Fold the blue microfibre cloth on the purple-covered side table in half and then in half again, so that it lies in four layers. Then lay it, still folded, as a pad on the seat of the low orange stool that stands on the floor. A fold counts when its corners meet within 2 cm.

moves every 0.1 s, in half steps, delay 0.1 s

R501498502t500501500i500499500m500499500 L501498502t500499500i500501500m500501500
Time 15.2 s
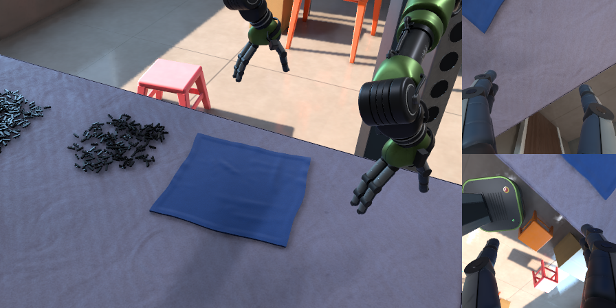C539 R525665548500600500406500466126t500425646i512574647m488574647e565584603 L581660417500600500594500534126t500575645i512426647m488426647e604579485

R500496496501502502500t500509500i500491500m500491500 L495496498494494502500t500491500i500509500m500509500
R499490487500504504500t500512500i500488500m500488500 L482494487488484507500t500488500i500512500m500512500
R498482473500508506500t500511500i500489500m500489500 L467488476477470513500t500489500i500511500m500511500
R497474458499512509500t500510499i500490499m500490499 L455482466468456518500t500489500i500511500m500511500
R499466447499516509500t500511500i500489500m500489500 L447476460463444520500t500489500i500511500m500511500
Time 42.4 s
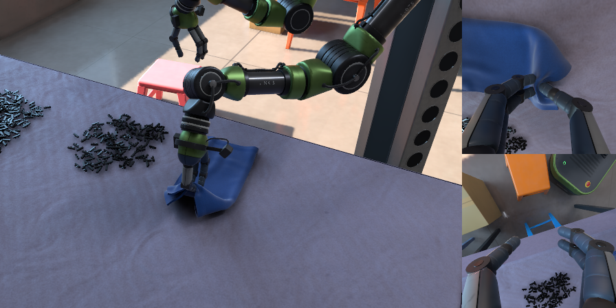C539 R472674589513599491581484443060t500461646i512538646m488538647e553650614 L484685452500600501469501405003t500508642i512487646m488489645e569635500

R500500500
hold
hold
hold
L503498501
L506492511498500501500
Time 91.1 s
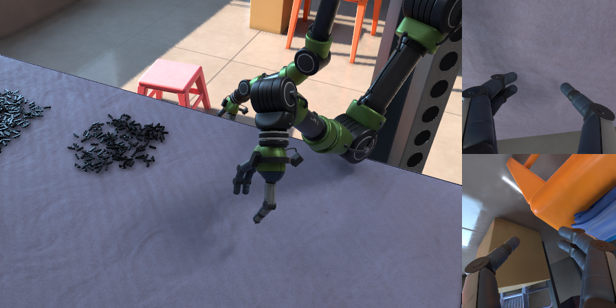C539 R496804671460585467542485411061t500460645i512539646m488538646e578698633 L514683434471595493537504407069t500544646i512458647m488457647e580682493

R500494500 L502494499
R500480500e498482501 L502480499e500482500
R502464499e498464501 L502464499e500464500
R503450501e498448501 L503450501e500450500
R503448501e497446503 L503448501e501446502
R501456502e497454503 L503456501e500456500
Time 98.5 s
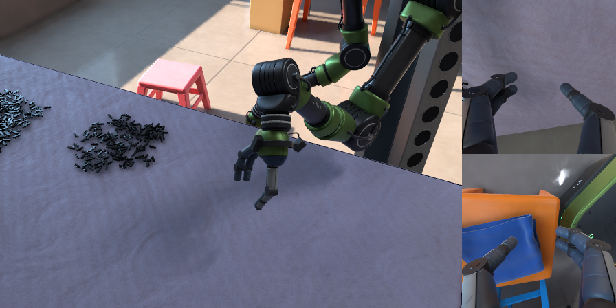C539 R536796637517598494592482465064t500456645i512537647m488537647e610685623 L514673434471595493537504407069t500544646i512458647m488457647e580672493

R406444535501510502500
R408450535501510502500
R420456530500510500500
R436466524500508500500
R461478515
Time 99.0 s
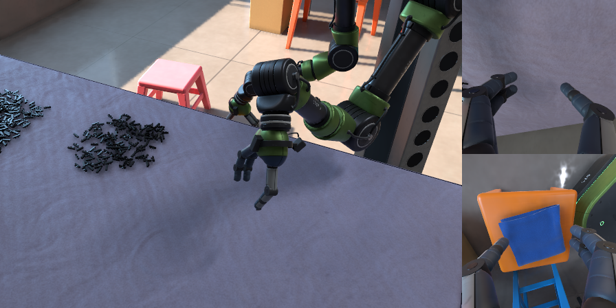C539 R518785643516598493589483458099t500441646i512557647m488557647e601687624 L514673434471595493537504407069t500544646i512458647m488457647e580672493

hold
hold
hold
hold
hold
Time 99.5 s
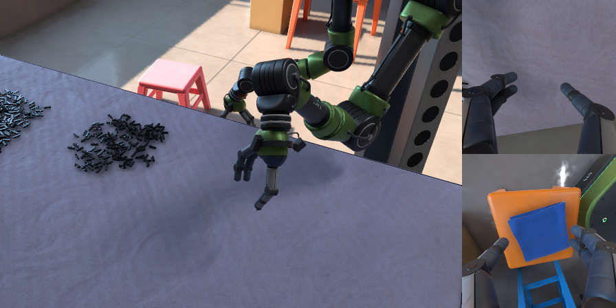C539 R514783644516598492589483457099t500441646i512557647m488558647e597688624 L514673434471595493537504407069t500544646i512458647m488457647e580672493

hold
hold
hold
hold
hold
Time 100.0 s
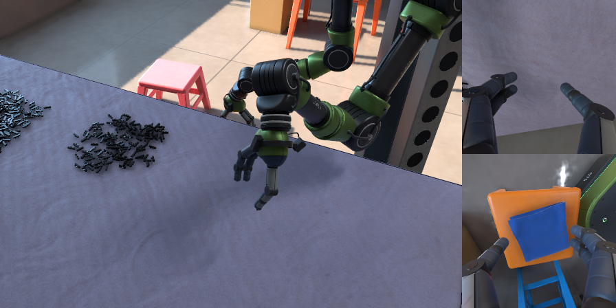C539 R514783644516598492589483457099t500441646i512557647m488558647e598688624 L514673434471595493537504407069t500544646i512458647m488457647e580672493

done
